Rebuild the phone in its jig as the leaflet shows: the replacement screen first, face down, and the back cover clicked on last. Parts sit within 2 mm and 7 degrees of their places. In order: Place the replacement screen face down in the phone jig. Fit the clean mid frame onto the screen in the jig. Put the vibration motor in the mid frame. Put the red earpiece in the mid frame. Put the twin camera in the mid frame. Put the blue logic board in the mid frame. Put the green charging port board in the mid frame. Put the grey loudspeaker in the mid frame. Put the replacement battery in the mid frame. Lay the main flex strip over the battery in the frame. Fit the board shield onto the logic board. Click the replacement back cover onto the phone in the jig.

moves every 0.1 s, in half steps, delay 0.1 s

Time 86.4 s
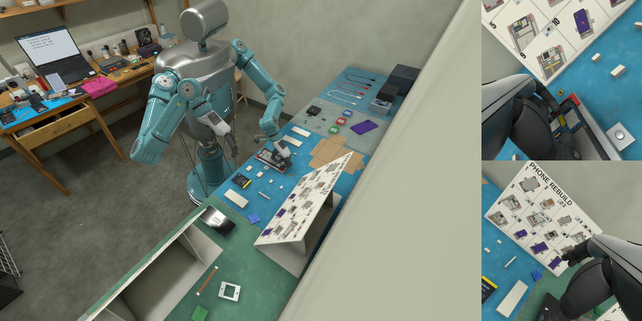C547 R479635397500600500577500436096t515488623i521606624m504606625e411637393 L544705435498600499423499564023t516480607i517428607m506456573e543659523

Lt501493500i500502500
Lt500497499i500502499m500500499
Li501504500m500500501
Lt500497500
Lt500498500i500505500m500500501
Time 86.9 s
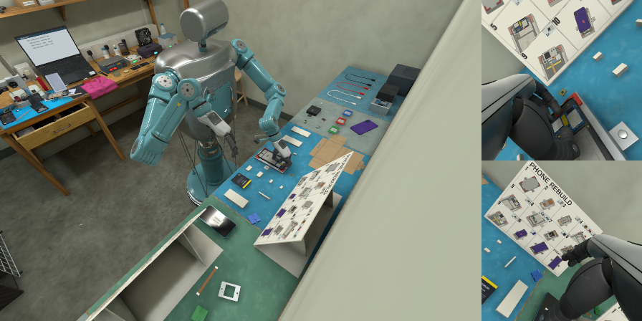C547 R479636396500600500577500436096t515488623i521606624m504606625e411637393 L544705435499600501423499564013t517473606i518434608m506457574e543659523

Lt501497500i500503500
Lt501497500
hold
Lt500500499i501502499m500500499
Lt499500500i500501500
Lt500501500i500501500
L500506500t500497499i500503499m500500498
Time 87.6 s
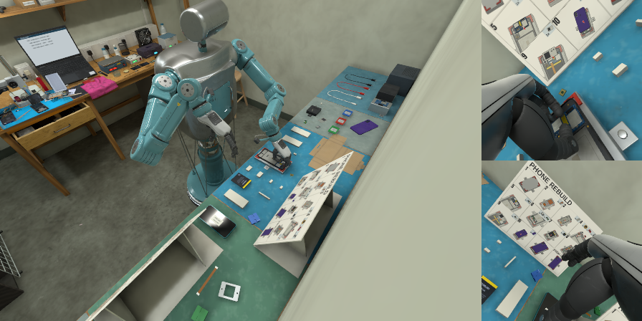C547 R479636396500600500577500436096t515488623i521606624m504606625e411637393 L544705435499600501423499564006t518469606i518439607m507457574e543659522

L500512500t500499500i500499500m500500501
L500510500i500499500
L500504500t500503501i499495501
L500496500t499510501i498489501
L501484503t499512502i498486501
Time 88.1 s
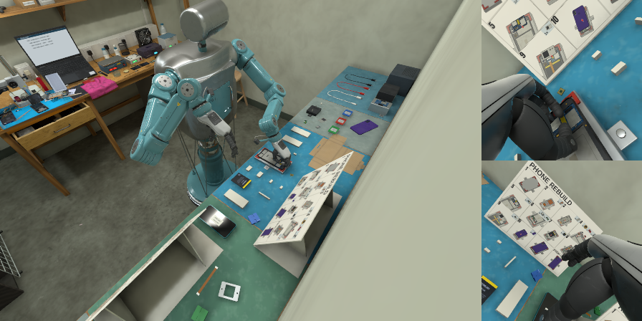C547 R479635397500600500577500436096t515488623i521606624m504606625e411637393 L544706435499600501423499564005t518468606i518439607m507457574e542659523

L502468508t499508501
L504460514t500502499i499492500
L502464517499500497500t500499499i500501500e519486511
L502474520i500504500
L501488514
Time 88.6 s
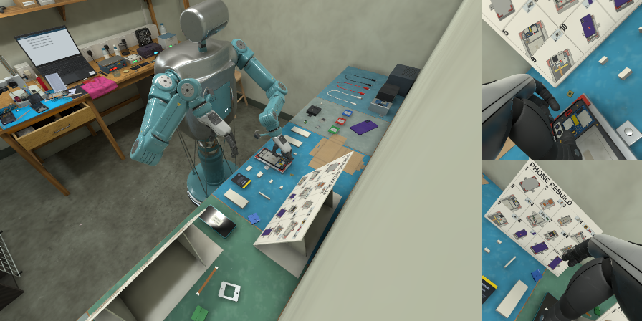C547 R479636396500600500577500436096t515488623i521606624m504606625e411637393 L544698438500600500423500564022t517478606i516425607m507457575e545657524

Li500502500
hold
hold
hold
L509494517t500498500i500503500
L521490535t500498499i500503499m500500499
